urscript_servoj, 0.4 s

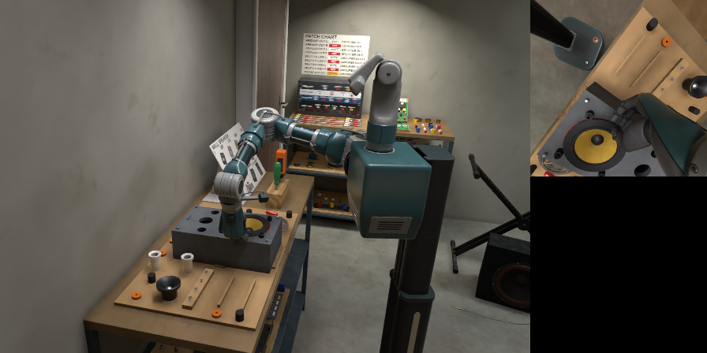R joints 99 35 -112 110 90 -89 -2, 416 -153 152, -19 -80 -58, 13 56 -82, 7, tips 15 40 122, 26 63 125, 4 63 124, -10 43 56, -22 42 51. Torso joints 766. Base. Camera 363 1077 836, -1 -93 -37, -100 0 2
servoj([1.7235, 0.6068, -1.9603, 1.9254, 1.5690, -1.5580, -0.0406])
rq_move(235)
set_thumb([0.015, 0.040, 0.122])
set_index([0.026, 0.063, 0.125])
set_middle([0.004, 0.063, 0.124])
set_ring([-0.010, 0.043, 0.056])
set_little([-0.022, 0.042, 0.051])
set_torso([0.766])
set_base([0.000, 0.000, 0.0000])

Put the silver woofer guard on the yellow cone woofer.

servoj([1.7477, 0.5798, -1.9276, 1.9243, 1.6125, -1.5927, -0.0229])
rq_move(196)
set_thumb([0.015, 0.029, 0.124])
set_index([0.025, 0.066, 0.125])
set_middle([0.006, 0.066, 0.125])
set_ring([-0.010, 0.041, 0.063])
set_little([-0.021, 0.039, 0.055])
